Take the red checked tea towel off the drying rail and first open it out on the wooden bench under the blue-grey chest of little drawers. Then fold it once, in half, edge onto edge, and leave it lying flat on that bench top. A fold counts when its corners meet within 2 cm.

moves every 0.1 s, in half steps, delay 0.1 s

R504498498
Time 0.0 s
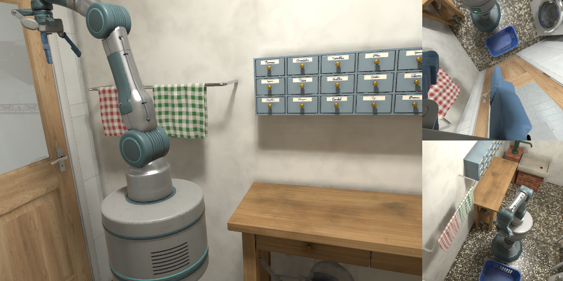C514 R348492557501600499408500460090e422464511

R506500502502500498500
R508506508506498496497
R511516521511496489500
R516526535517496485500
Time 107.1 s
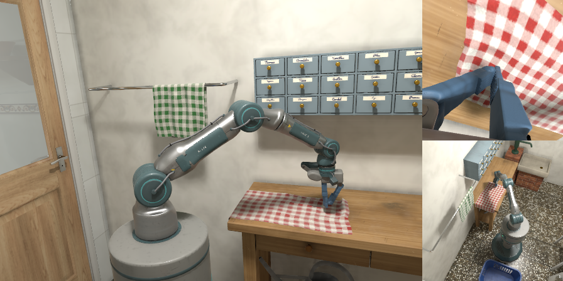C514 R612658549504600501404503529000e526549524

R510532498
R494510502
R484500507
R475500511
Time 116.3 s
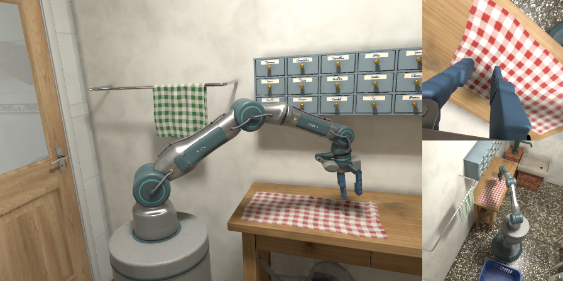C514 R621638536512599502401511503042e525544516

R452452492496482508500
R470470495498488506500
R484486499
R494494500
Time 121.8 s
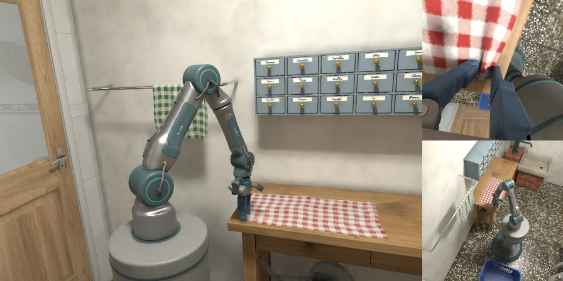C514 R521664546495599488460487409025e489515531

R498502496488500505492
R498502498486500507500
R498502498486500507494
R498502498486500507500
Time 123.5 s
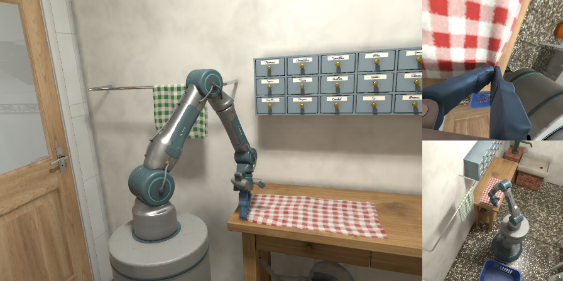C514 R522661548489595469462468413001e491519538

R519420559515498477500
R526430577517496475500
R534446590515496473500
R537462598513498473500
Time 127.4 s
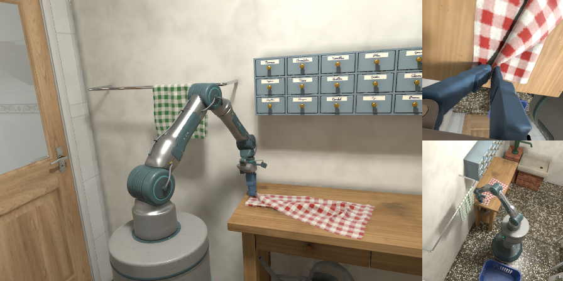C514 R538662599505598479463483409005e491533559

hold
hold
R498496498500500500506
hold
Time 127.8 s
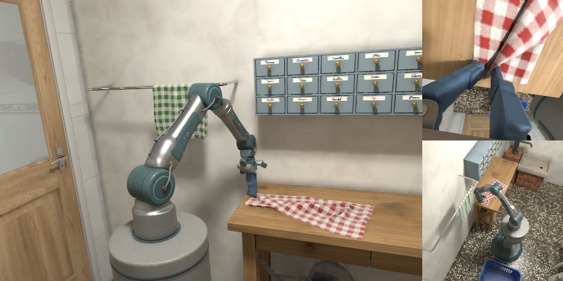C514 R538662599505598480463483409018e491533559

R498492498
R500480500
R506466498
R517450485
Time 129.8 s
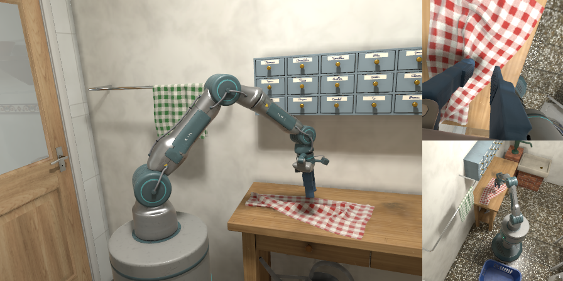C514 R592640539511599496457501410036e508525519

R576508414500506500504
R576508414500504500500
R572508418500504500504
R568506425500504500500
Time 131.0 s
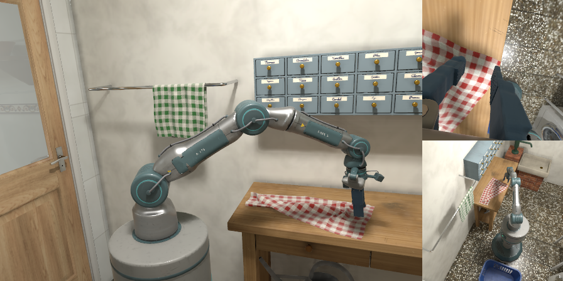C514 R623644506508600497451501413052e528546503

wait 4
R496496504
hold
hold
hold
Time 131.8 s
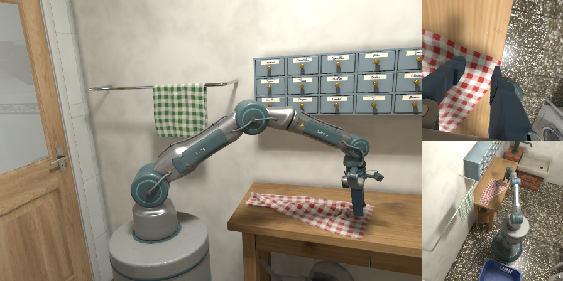C514 R623644506509600497451501413052e528546503

R494510496498502504500
R490528493496502508500
R485552485493502512500
R483566481493504512500
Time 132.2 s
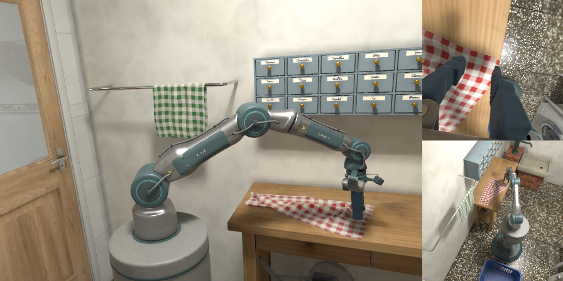C514 R622648505504600495450498413052e529548504

R485570483493504512500
R489560487494502508500
R492542494496502504500
R494522498
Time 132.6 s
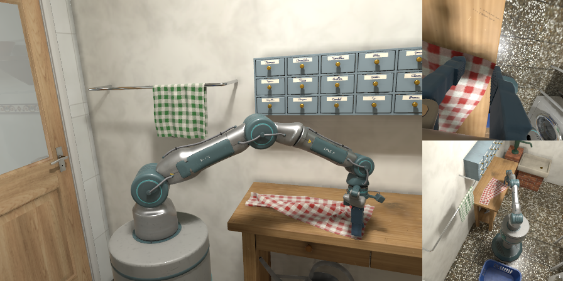C514 R619663502496599490449490415052e534558504

R496508500500500500500
hold
hold
R498502504500500500491
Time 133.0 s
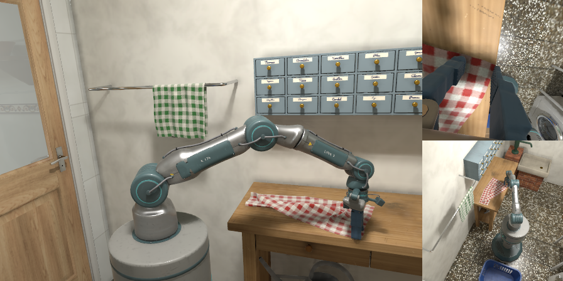C514 R619664502496599491448490415052e535560503

R500502508498500500484
R502502510
R502502510494500502478
R502500508492500504500
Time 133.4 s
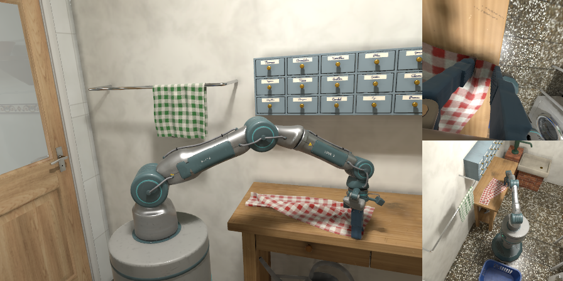C514 R620665503496599490448490415031e535561504

R503500512492500504493
R501500512490500506500
R500500510488500507493
R502500510486500507500
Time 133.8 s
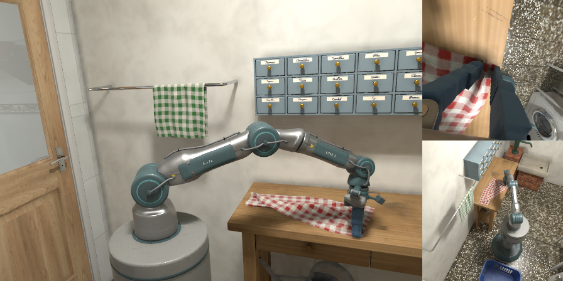C514 R621665505492598484449482416017e537566507

R502500510486500507494
R503500512486500509500
R500500510488500507492
R500500510492500504500
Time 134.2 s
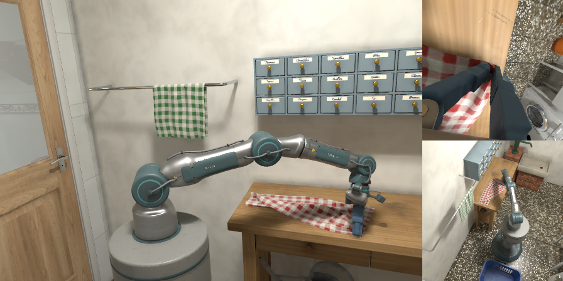C514 R622665506486596475450471418003e539576511

R500500510496500502500
hold
hold
hold
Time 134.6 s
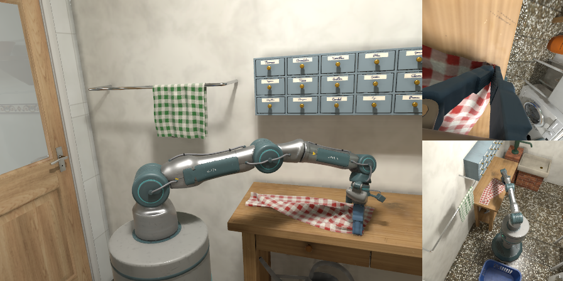C514 R623665508485595472451468419001e540583513

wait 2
R500486506504500496500
R507470514508502492500
R515442523515502487500
R520426531519502483500
R517430525517502485500
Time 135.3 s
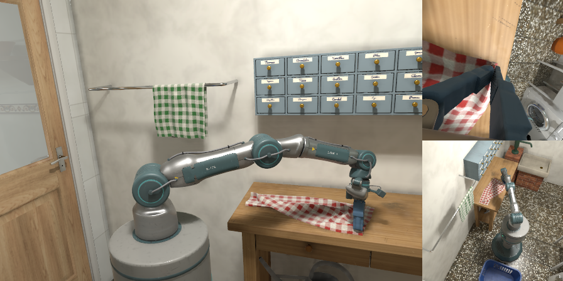C514 R625659511489597477449475418001e539577512

R509452520511502489500
R504478510
R498492504502500498500
hold
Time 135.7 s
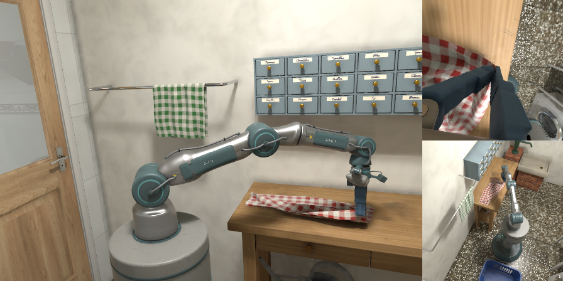C514 R628649515497599486446486417001e537568511

hold
hold
hold
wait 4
R506490510504498494500
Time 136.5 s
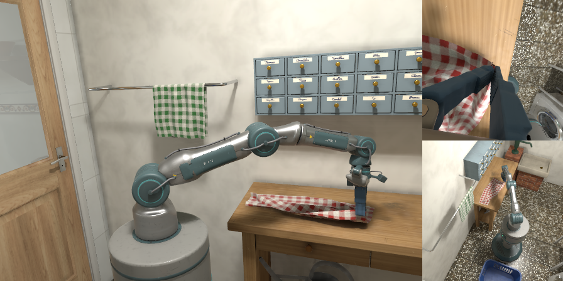C514 R628649515497599486446487417001e537567511

R519484523507498486500
R534474538511496475500
R545472550515496469500
R553478559516496465500
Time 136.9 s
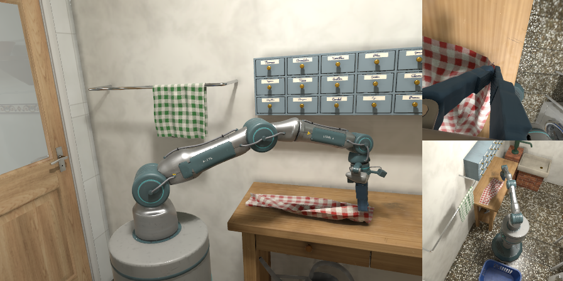C514 R634646520510599492447498415001e536564512

R555496565516496465500
R558518573514496467500
R556536577515498469500
R543538564511498475500
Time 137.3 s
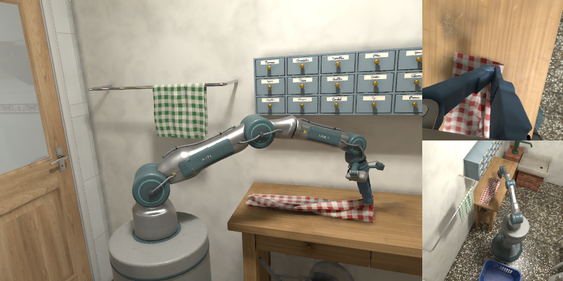C514 R646647535532595503451519415000e534561515

R528526545507498484500
R513510521506500490500
hold
R498498500
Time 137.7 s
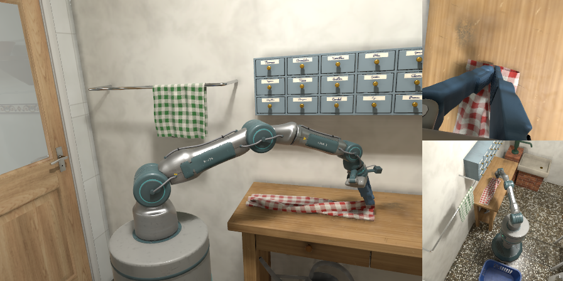C514 R652652543541591507453528416000e535566519

hold
hold
hold
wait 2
R498502504500498498500
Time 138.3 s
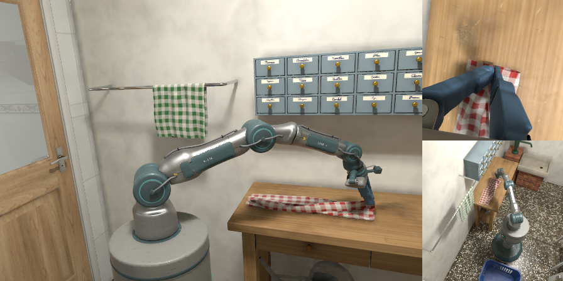C514 R652652543542591508454529416000e535566519

R502506510
R507516522500496496500
R511524529502496492500
R514528533502494490500
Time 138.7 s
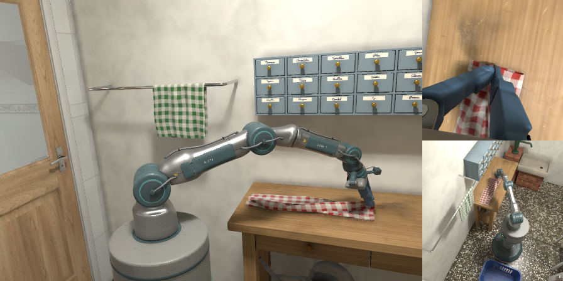C514 R653655546543590509456530415000e536568520

R514526533502494490500
R509518526502496492500
R503512516502498496510
R500502506502500498508
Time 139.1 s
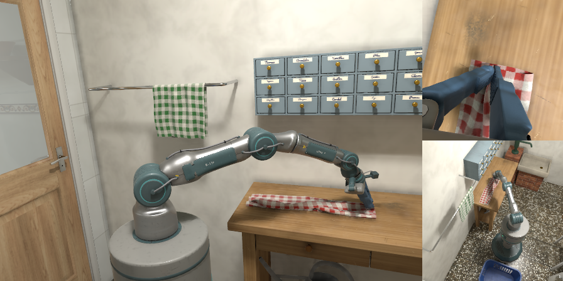C514 R656661552548587511460533414000e537574522

hold
hold
R496496500500500498513
hold
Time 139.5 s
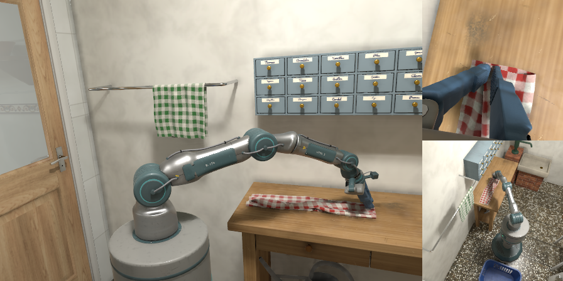C514 R657661552548587511460533414007e537575523

hold
R498498498
R498498498500500500506
hold
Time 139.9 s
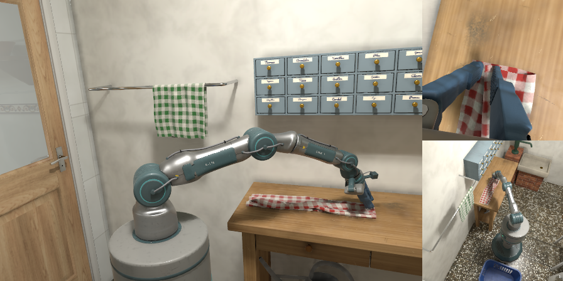C514 R657661552549586511461534414024e537575523

hold
R498496506
R503496512500498498500
R509498522502498496500
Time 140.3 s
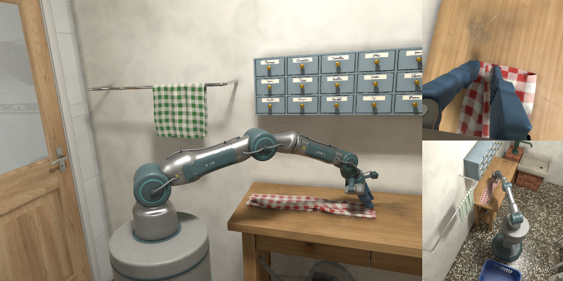C514 R657661553549586512461534414026e537575523

R513498529502500494500
R518496535502500492500
R518496537504500492500
R518492535504500492500
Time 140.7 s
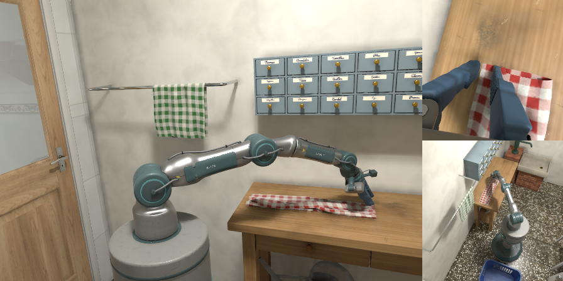C514 R661661560552584513463536414026e538581526

R512486531504502494504
R487464515504508502500
R458440492506514510510
R424434470509524518500
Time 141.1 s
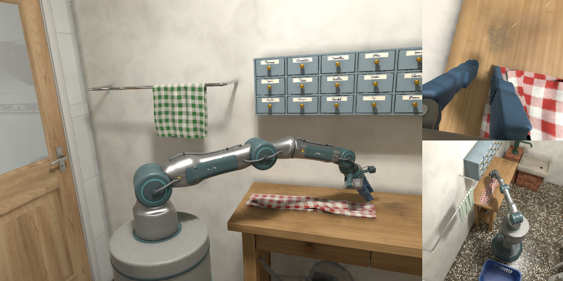C514 R661657564554583513460539417035e537586528

R402450457509530526507
R398460455509534530500
R404464459509532530500
R426472468507524524500
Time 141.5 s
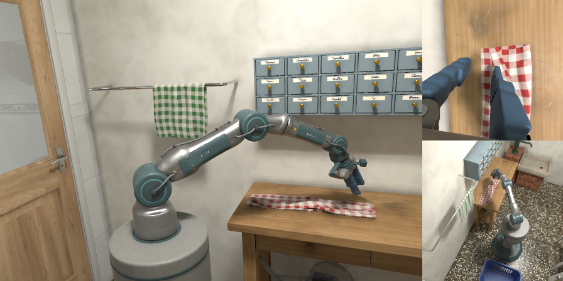C514 R642646556542591509437536431043e530557525

R451482478505516516500
R475492489502508510500
R490498496500502504503
R496498498500500502503
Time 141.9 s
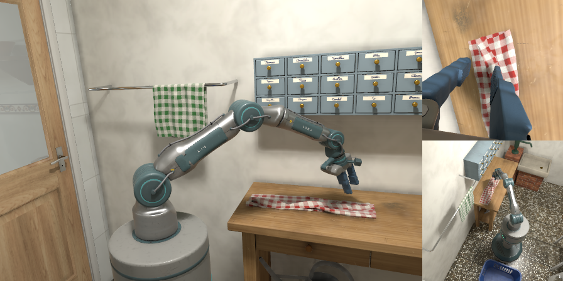C514 R634643553534594508427532439043e526548523

R496498500500500502503
hold
hold
R498498498
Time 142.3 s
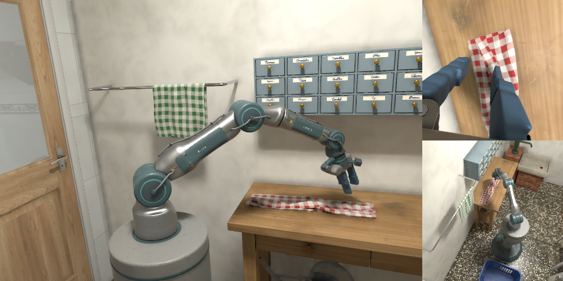C514 R634643552533594508427531439046e526548523

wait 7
R498498498
hold
hold
R498496498
hold
R498496498500502500496
R494502498500510500500
R490508498502518502486
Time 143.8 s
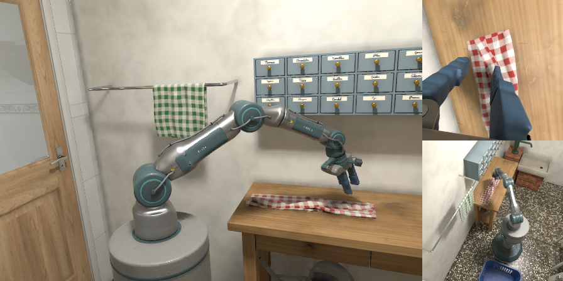C514 R634643552533594508426531440046e526548523

R486514497504534506500
R480520493504550508490
R476526491506560510500
R474528491506564510489
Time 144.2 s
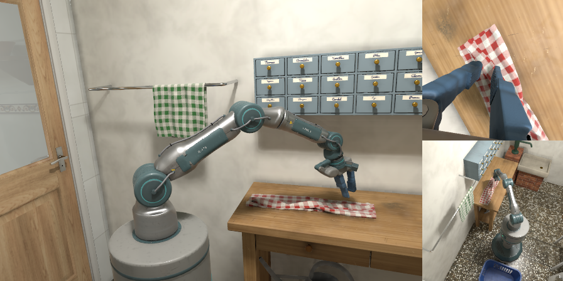C514 R631648551530595501411528464022e526549524

R475528489506566510500
R474528491506566510489
R474530491507564512500
R478530493506558510500
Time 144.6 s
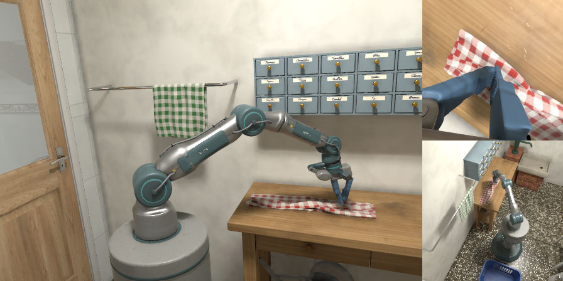C514 R625654549521597493403522511000e528553526

R484536499504540506500
R494538506502520502500
R503526524500508498500
R510510540500502494500
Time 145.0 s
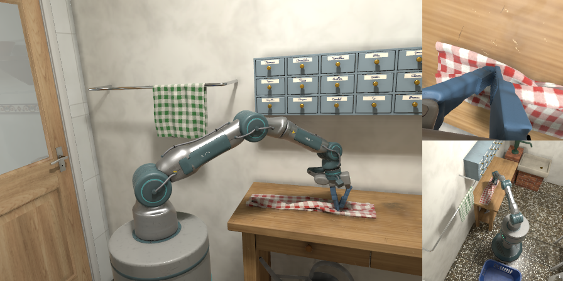C514 R623662550515598491408518536000e530559528

R515498551498498492500
R517496551498498490500
R517498553500500490500
R517496553500500490500
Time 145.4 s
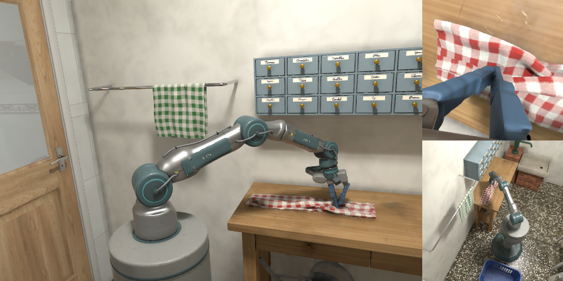C514 R627663560521597489409523535000e530565534

R517498553500500490500
R517496551498500490500
R514490549498498490500
R508478544500498490510
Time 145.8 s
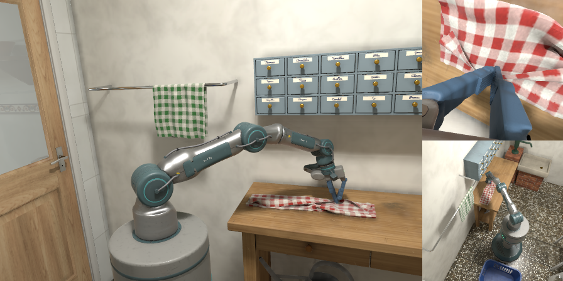C514 R631663572527596488411530535000e530572540

R479456525504496496508
R446440501508494500517
R417436484510490502500
R399448477510488504517
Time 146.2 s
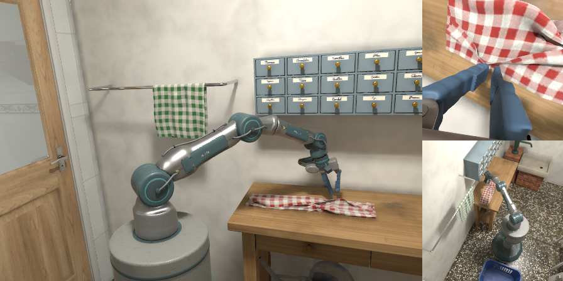C514 R625654576530595492411531533010e526563541

R399456477510486506500
R407460479510488506520
R429470483508492506500
R453480488506494504500
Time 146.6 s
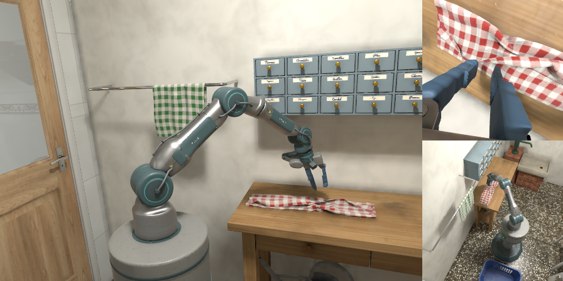C514 R604645571529596502408528527030e513536535

R478492493
hold
hold
hold
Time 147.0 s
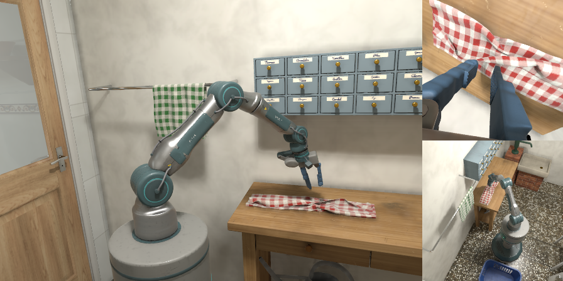C514 R600643571528596504407526526030e509531532

hold
hold
R500496498
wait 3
R486500497500500502503
R468502496500502506513
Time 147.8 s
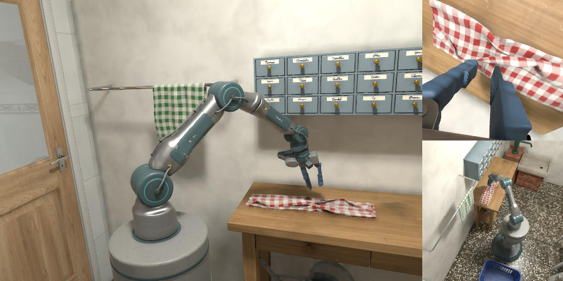C514 R601643571528596504407526526030e509531532

R440506495501504512500
R416510494501504516511
R396512493501504520500
R383512492501506522513
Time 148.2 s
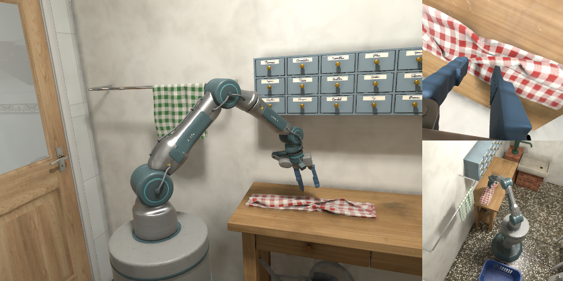C514 R589645570521598504406519528054e506527532

R379514492501506524500
R381516492501506524508
R384522494501504524500
R384526496501504522500
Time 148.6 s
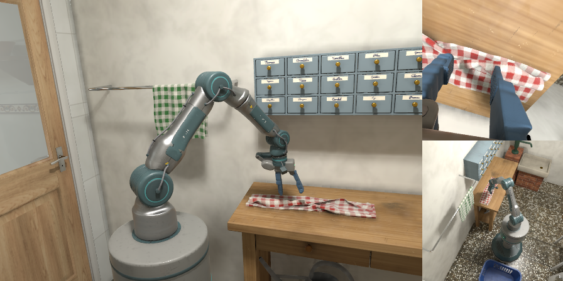C514 R565648568505600504405504532074e498521531

R386534498501506518500
R392544501501506514500
R414548508501504512500
R443544513500502508500
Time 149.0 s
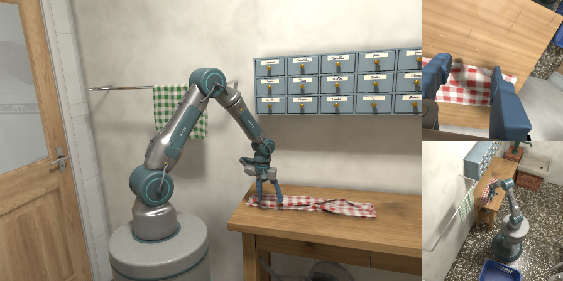C514 R541656568493600504407492536074e494518532

R477530525
R502514538500500502500
R514502545
R516500547
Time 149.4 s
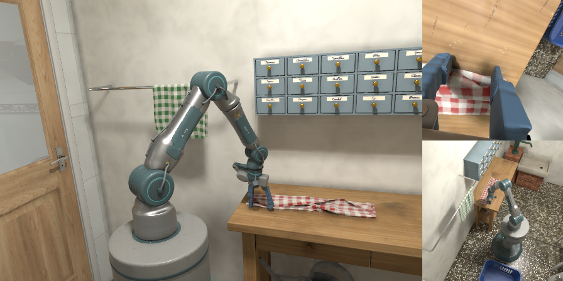C514 R535663573490599504408489537074e495522538

R516500547
R516500547
R516498547
R516498547
